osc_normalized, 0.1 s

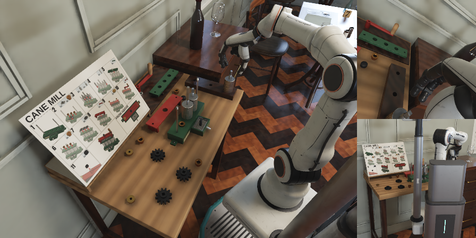R 534 -195 163, 0 0 -100, 100 9 0, 63, tips 22 24 176, 34 109 178, 9 108 178, -14 57 93, -30 55 84. Camera -29 578 792, 53 -43 -73, -63 -78 0

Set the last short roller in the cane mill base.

[-0.005, -0.002, -0.053, 0.000, 0.000, 0.000, 0.07, 0.000, 0.000, 0.000, 0.000, 0.000, 0.000, 0.000, 0.000, 0.000, 0.000, 0.000, 0.000, 0.000, 0.000, 0.000]
